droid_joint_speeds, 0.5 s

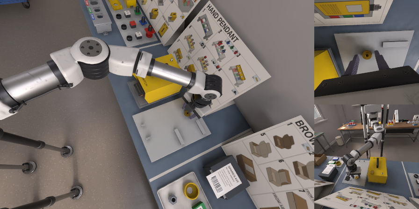R joints -22 87 96 58 89 83 -47, 898 -78 34, 0 0 -100, 19 -98 0, 46. Torso joints 641. Base. Camera 586 -208 652, 28 32 -91, 90 -41 14

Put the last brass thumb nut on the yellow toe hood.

[0.01, -0.02, 0.02, -0.01, 0.01, -0.02, 0.00, 0.94, 0.000, 0.000, 0.000, 0.000]
